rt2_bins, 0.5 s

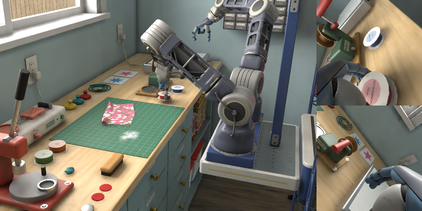R 503 -621 1127, 0 -1 -100, 100 1 0, 60, tips 13 3 104, 20 76 105, 6 75 106, -8 34 55. L 588 -268 915, 0 0 -100, -37 93 0, 61, tips 13 -2 105, 20 -76 106, 5 -76 105, -8 -34 49. Camera 73 1347 1533, 30 -88 -37, -94 -33 1

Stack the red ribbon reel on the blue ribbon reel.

0 128 128 128 128 128 128 65 128 128 128 128 128 128 128 128 128 128 128 128 120 62 153 129 127 191 109 128 128 128 128 128 128 128 128 128 128 126 127
